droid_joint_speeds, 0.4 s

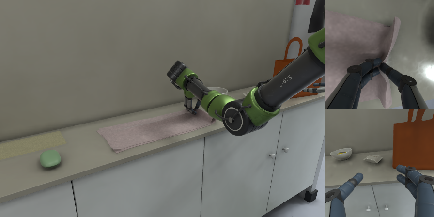R joints 57 -6 117 83 -101 29, 480 -430 112, 97 0 -24, 0 -100 0, 72, tips 0 -45 145, 12 44 147, -12 44 147. L joints 0 35 73 53 -91 97, 712 95 39, 21 -23 -95, 0 -97 24, 0, tips 0 8 147, 12 -5 148, -12 -4 147. Torso joints 556. Camera -109 766 436, 80 -49 -35, -53 -85 -1

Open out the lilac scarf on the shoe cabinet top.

[0.00, 0.00, 0.00, 0.00, 0.00, 0.00, 0.43, 0.000, 0.000, 0.000, 0.000, 0.000, 0.000, 0.000, 0.000, 0.000, -0.20, 0.05, 0.01, -0.66, -0.10, 0.05, 1.00, 0.000, 0.000, 0.000, 0.000, 0.000, 0.000, 0.000, 0.000, 0.000, 0.000]
